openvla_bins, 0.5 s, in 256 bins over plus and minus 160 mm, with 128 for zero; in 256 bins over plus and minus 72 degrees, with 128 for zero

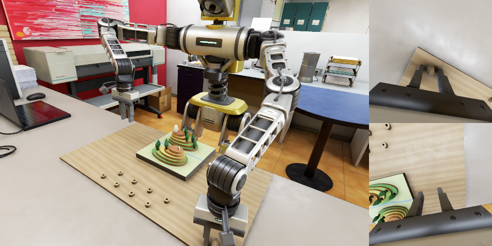R -239 -22 855, -4 90 43, -83 -27 49, 35. L 76 291 496, -4 90 43, -95 -16 25, 34. Base. Camera 496, 4 -90 -43

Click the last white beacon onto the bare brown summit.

128 128 128 128 128 128 81 128 128 128 128 128 128 20 128 128 128
